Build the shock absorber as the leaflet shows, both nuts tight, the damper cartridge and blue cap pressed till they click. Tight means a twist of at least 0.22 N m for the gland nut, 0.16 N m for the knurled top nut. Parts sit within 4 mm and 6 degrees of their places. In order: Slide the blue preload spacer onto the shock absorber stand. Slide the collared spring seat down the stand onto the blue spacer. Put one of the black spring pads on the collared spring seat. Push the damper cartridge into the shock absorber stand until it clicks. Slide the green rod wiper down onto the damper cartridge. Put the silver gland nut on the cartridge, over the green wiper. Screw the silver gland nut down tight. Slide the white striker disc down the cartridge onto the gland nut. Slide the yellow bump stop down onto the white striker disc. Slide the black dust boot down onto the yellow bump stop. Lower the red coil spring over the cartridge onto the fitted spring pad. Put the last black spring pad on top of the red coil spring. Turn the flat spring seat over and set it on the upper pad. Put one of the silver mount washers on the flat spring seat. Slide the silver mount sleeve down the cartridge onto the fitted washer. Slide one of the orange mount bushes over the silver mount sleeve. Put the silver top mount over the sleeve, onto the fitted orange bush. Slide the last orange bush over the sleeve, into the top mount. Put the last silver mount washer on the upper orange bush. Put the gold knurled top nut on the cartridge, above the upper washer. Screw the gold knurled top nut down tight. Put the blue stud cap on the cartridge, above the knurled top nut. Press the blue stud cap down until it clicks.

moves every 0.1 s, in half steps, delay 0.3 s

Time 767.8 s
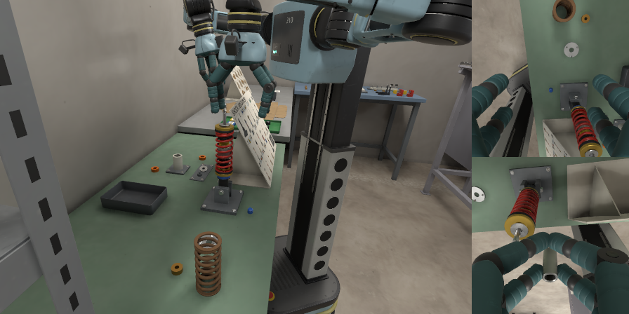C524 R485530459523597497526497597000t519493629i519505628m481513631r481487631e463483536 L506531379496600501404496528078t519547631i519453631m481453631r481547631e577488359

hold
hold
hold
R502500502
hold
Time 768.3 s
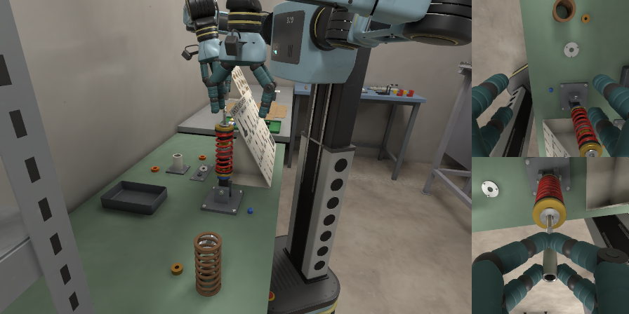C524 R489534445523597495531498595000t519493629i519505628m481513631r481487631e464484524 L506531379496600501404496528078t519547631i519453631m481453631r481547631e577488359

hold
hold
R500498506
hold
hold
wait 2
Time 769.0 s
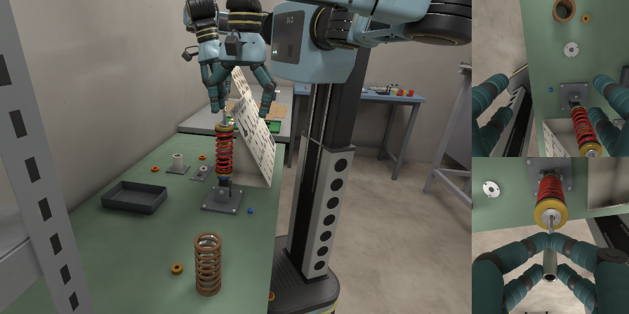C524 R489535445523597494531499595000t519493629i519505628m481513631r481487631e464484524 L506531379496600501404496528078t519547631i519453631m481453631r481547631e577488359

R498500506
R494500508
R496504508
R498506506
R500508504
R502508502
